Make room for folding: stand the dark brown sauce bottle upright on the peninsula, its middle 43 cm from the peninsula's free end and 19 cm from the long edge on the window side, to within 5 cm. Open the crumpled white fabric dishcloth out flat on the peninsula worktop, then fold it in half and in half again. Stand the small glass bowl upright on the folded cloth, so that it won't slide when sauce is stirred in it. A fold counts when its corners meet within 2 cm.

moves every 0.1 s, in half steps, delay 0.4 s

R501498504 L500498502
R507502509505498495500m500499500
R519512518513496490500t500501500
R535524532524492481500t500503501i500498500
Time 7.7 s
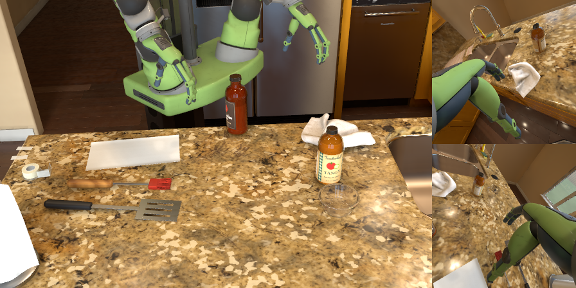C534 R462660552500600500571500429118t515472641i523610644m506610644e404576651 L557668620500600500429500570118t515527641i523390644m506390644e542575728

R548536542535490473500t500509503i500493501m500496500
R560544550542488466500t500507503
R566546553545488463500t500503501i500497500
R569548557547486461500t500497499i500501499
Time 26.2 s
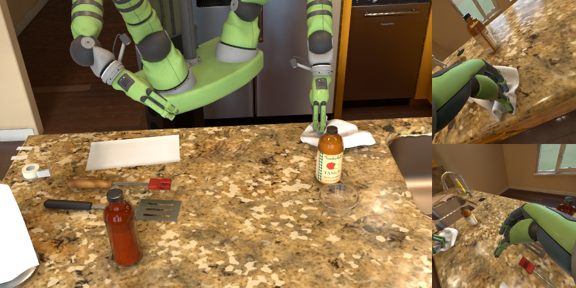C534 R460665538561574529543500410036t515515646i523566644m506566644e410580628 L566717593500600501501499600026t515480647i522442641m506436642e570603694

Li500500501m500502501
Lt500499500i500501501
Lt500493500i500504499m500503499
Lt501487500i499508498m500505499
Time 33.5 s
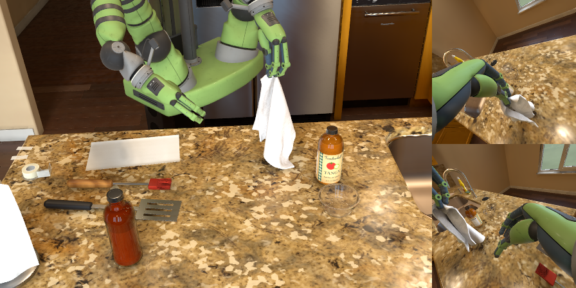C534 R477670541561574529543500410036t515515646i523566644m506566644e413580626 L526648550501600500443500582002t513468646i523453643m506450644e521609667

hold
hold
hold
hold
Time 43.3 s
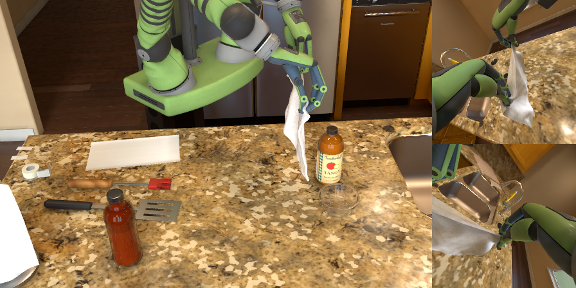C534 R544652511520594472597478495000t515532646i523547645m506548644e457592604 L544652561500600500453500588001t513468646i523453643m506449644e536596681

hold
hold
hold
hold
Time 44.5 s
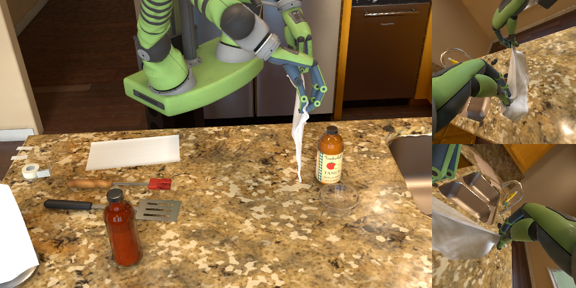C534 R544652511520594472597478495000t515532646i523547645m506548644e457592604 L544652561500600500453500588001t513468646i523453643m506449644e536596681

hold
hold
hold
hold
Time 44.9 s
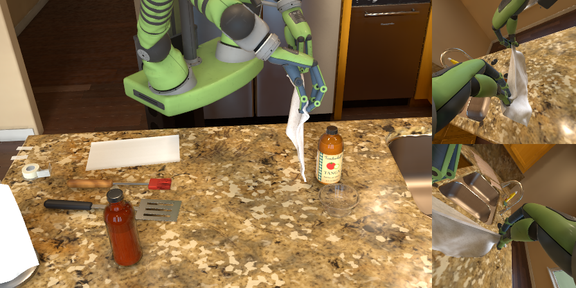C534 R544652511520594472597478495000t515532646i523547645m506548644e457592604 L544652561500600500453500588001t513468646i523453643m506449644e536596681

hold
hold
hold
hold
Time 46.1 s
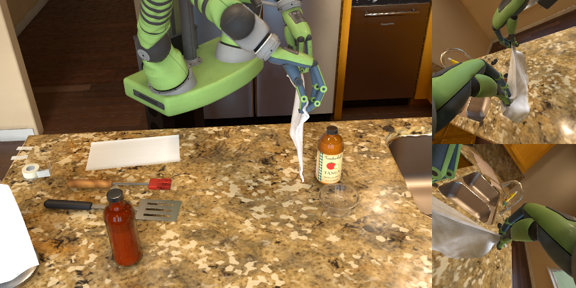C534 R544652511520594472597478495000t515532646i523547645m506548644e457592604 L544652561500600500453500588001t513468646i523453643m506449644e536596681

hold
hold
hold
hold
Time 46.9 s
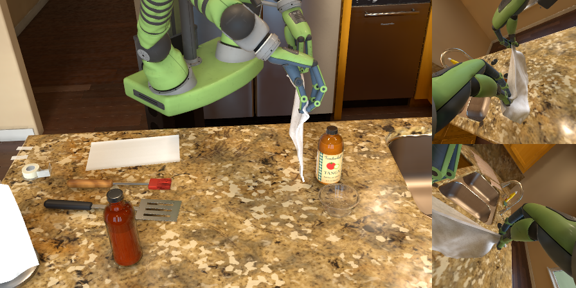C534 R544652511520594472597478495000t515532646i523547645m506548644e457592604 L544652561500600500453500588001t513468646i523453643m506449644e536596681

hold
hold
hold
hold
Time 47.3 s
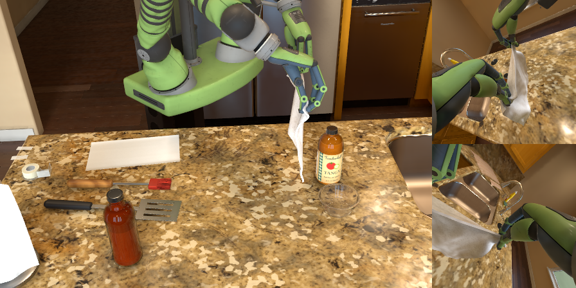C534 R544652511520594472597478495000t515532646i523547645m506548644e457592604 L544652561500600500453500588001t513468646i523453643m506449644e536596681

hold
hold
hold
hold
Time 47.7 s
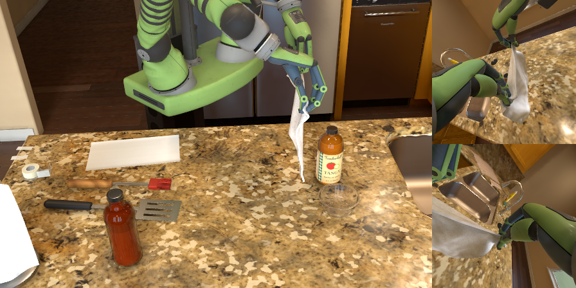C534 R544652511520594472597478495000t515532646i523547645m506548644e457592604 L544652561500600500453500588001t513468646i523453643m506449644e536596681

hold
R496514503 L497516505
R490534501 L490538503500502500500
R478558501502502500500 L478562503500504500500
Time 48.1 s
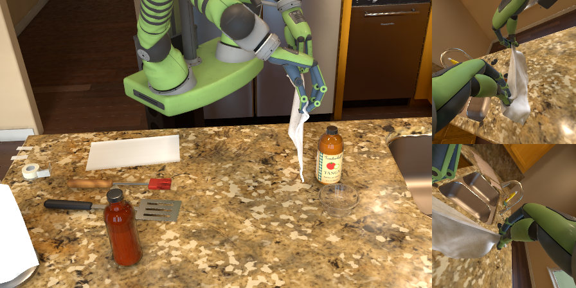C534 R544652511520594472597478495000t515532646i523547645m506548644e457592604 L544652561500600500453500588001t513468646i523453643m506449644e536596681

R462572499504504501500 L462578503500508500500
R443580500506506503500 L444584506500512500500
R427580500509506505500e480504489 L428586506500516500500
R415582500511506507500 L418584505500518500500
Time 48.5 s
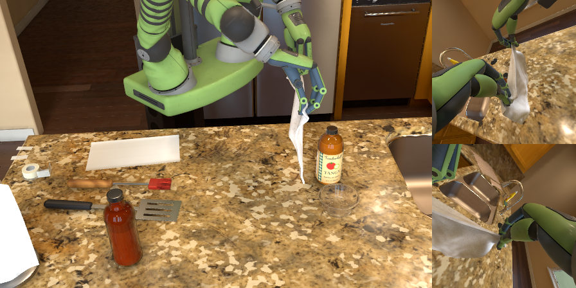C534 R543654511520594472597478495000t515532646i523547645m506548644e456592603 L543654561500600500453500588001t513468646i523453643m506449644e535596681

R411582500513508506500 L412584504500518500500
R409584501513508506500 L410584505500518500500
R409582501513508506500 L410586505500518500500
R409582501511508509500 L410584505500520500500
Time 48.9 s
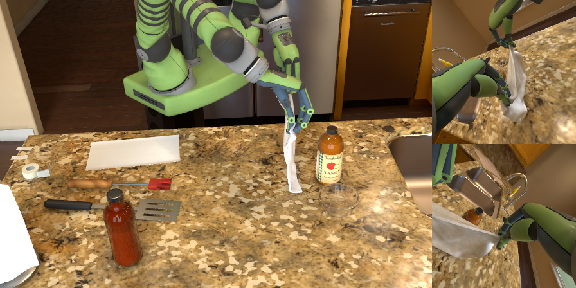C534 R535668510517595475598480492000t515532646i523547645m506548644e453593601 L535668561500600500459500591001t513468646i523452643m506449644e533596680

R409582499511508509500 L412584504500520500500
R409582499511508507500 L412584504500520500500
R409582501513508506500 L410586507500518500500
R409582501513508506500 L410584507500518502500
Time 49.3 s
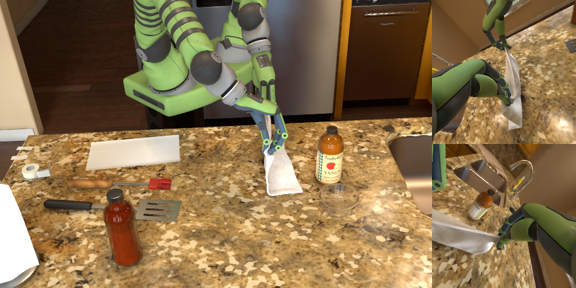C534 R520683510513597481598485487000t515532646i523547645m506548644e448594599 L520683561501600500469500595001t514468646i523452643m506450644e527598677

R411580500513508506500 L410582507500518502500
R413572500511508507500 L416572504500518500500e465538468
R417560499511506507500 L418562503500518500500e466536472
R421546501509506507500 L424548505500516500500e468532476
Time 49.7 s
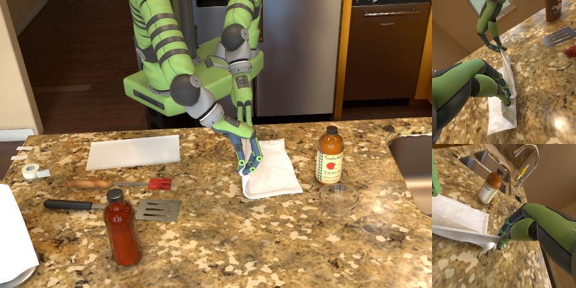C534 R504697510508599487598490482000t515532646i524547645m506548644e444597595 L505698561501600500480500598001t514467646i523452643m506450644e520602672

R429534500509506507500 L428536506500516502500
R442522502507506505500 L440526506500512500500
R454516500506506503500e501510490 L454516504500510500500
R470508502e505508493 L470510504
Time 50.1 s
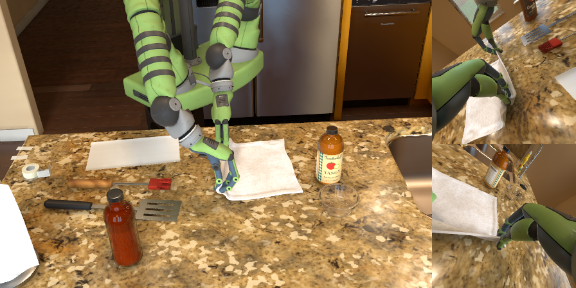C534 R489710510504600494597495478000t515532646i524547645m506548644e441601591 L490711561501600500490500600001t514467646i523452643m506450644e514608667

R486502502502502502500e505506495
hold
hold
hold
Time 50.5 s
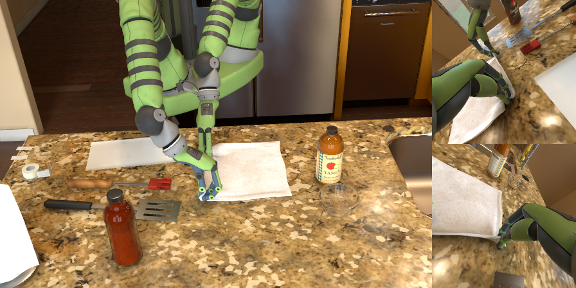C534 R478715510501600499597499475000t515532646i524547645m506548644e439602588 L480716561500600500498500600001t514467646i523451643m506450644e509612665

L504492499
L511480492
L524474481
L532476471
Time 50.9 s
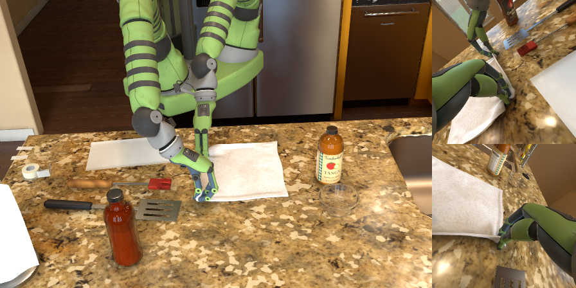C534 R477716510500600500597500475000t515532646i524547645m506548644e440603588 L478716561500600500499500600001t514467646i523451643m506450644e508612665

R498498502 L538490466
L539504464
L534512469
L525514478
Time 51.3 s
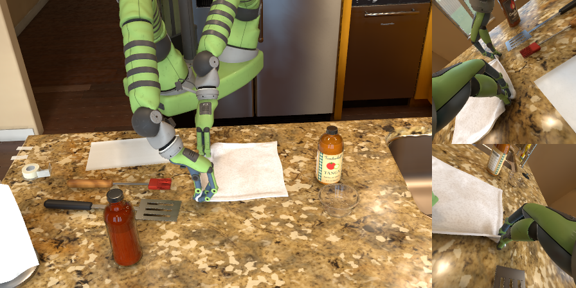C534 R476716510500600500597500474000t515532646i523547645m506548644e439603588 L481714559500600500499500600001t514467646i523452643m506450644e511612664

L511510492
L495506507
L481506523
L470506532
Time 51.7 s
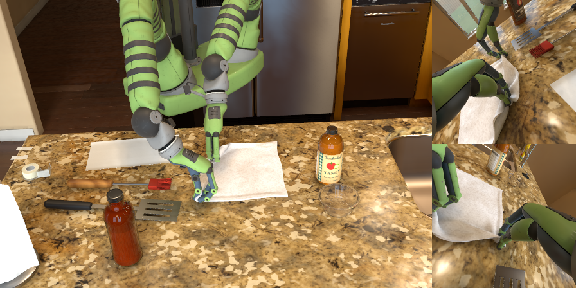C534 R476716510500600500597500474000t515532646i523547645m506548644e439603588 L487714553500600501499499600001t514467646i523452643m506450644e516617661

L461506540
L460504544
L463504541
L470504534
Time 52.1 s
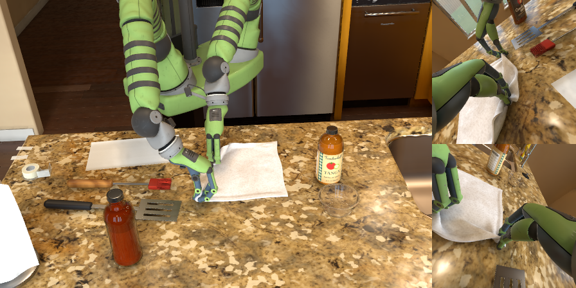C534 R476716510500600500597500474000t515532646i523547645m506548644e439603588 L485716554500600500499500600001t514467646i523452643m506450644e515617661

L483502523500500500500
hold
hold
hold
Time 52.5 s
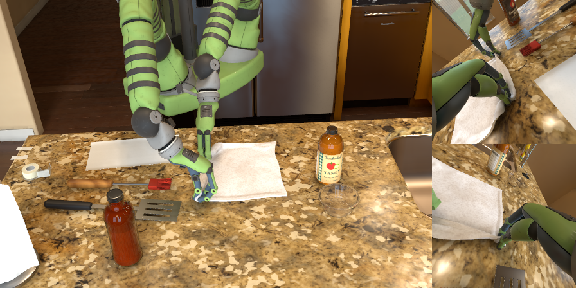C534 R476716510500600500597500474000t515532646i523547645m506548644e439603588 L480716560500600500499500600001t514467646i523452643m506450644e510613663

L499502506
Lt501490499i499505497m500504498
Rt501512499i498493496m500497498 L499502508t501498500i500500499m500500499
Rt500504500i499500498m500501499 L499502510t501503500i500496500m500498500
Rt500498500i500505499m500504500 L500502512t501507501i500494501m500495500
L500504512t500506500i500497501m500497500
Rt500496500i500505500m500504500 L499502510t500511500i500493500m500493499
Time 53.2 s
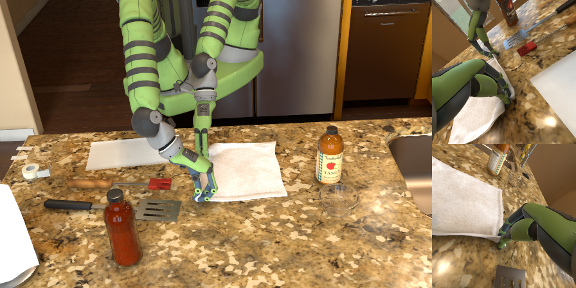C534 R476716510500600500597500474000t515532646i524547645m506548644e439603588 L478716561500600500499500600002t514467646i523451643m506450644e508612665

Rt500496500 L499504510t500508500i500497500m500498500
Rm500503500 L499504510t500513500i500494500m500494500
Rt500497500i500502500m500502500 L499504510t500509500i500498500m500498501
Rm500502500 L499504510t500512499i500495500m500494500
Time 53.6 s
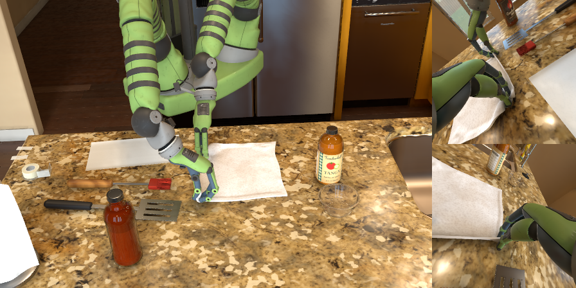C534 R476716510500600500597500474006t515531646i524552644m506552644e439603588 L478716562500600500499500600011t515471646i523445644m506445644e508611665

Rt500498500i500502500m500502500 L501504510i500497500m500497500
Rt500498500i500502500m500502500 L501504510t500511499i500494500m500494500
Rt500497500i500502500m500502500 L501504510i500496500
Rt500497500i500503500m500503500 L499504510t500510499i500494500m500494500
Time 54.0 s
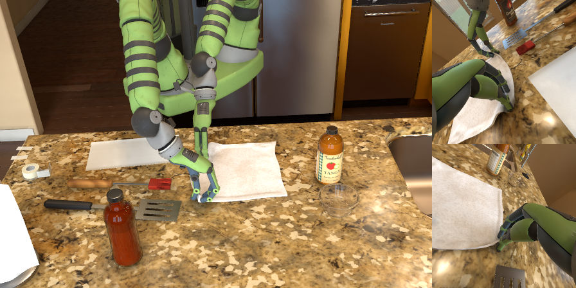C534 R476716510500600500597500474014t515527646i523555644m506555644e439603588 L478716563500600500500500600027t515482647i523439644m506439644e507610666

L499504510t500508499m500495500
Rt500497500i500503500m500503500 L499504510t500508499i500494500m500494500
L501504510t500507499i500495500m500495500
Rt500497500 L501504510t500504499
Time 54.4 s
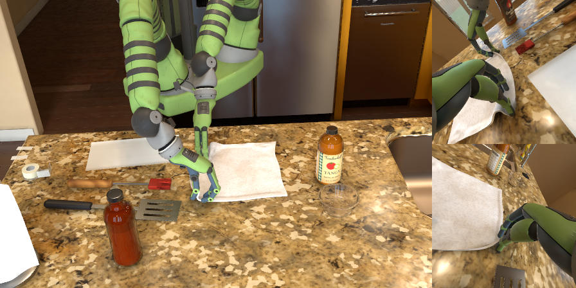C534 R476716510500600500597500474018t515525646i523558644m506558644e439603588 L478716564500600500500500600042t515491646i523433644m506433644e507610666

R500494502 L501500508i500501500m500501500
R501474504t500499500 L501484506t500494501i500506499m500503499
R501452504t500499500i500501500m500501500 L503466504t501488502i499509498m500505499
R501430510500508500500 L512446500t501484503i499509498m500505499
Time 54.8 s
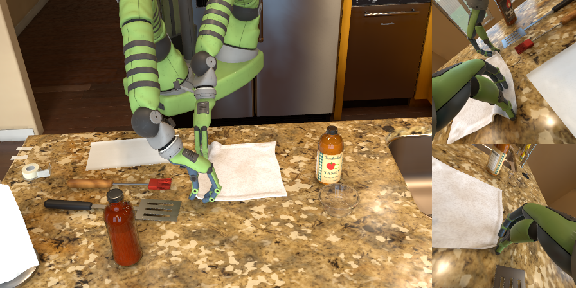C534 R476716510500600500597500474024t515522647i523561644m506561644e439603588 L478717565500600500500500600057t515499645i523427644m506427644e507609667

R501424518500518500500t500498500i500503500m500502500 L523436493t500499500i500493501m500496501
R500436532500532500500t500498500m500502500 L546440483
R498452543500544500500t500498500m500502500 L563454475
R499468553500554500500t500497500i500502500m500503500 L578466469t500503499
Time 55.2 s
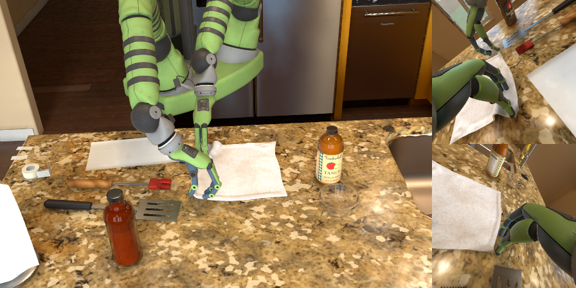C534 R476711510500600500597500474026t515520647i523561644m506562644e439601590 L478714566500600500500500600043t515491647i523434642m506430643e507608668

R500476557500562500500 L584472466e575518486
R500482559500564500500t500496500i500503500m500503500 L590474463
R500484559500562500500t500498500 L588476465
R499486551500554500500t500496500i500504500m500504500 L576480469
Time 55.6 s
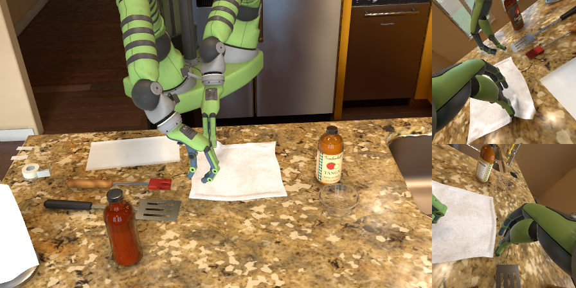C534 R476701515500600500589500455031t515518647i523564644m506564644e436593599 L486704562500600500500500600051t515492646i523426644m506426644e515606669

R500486542500544500500m500503500 L559484478
R499488535500536502500e520480540 L550486481
R500490532500534502500t501497500i500502500m500502500 L546488483
R500490532500534502500 L548488483
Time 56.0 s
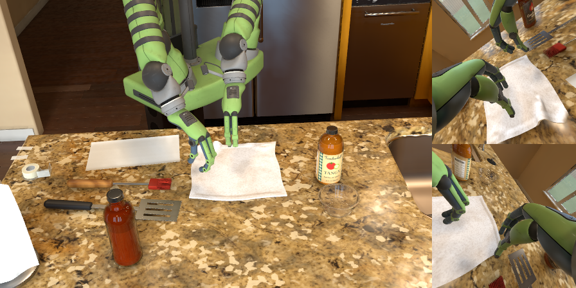C534 R476698525500600500566500425038t514514647i523567644m506567644e433584611 L501700556500600500499500600052t515492646i523425644m506426644e527609667

R502490532500534500500 L546486481
R500490532500534500500 L548486483
R501488536500538500500t500498500i500503500m500502500 L552484481
R500486544500546502500 L563482475
